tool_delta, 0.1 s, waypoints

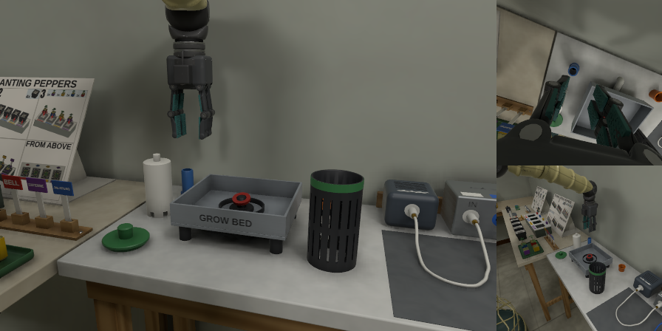R -118 132 764, 0 100 -1, 98 0 -21, 45. Camera 1099, 0 27 96, 100 0 0

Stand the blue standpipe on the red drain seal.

R513481512500501491505
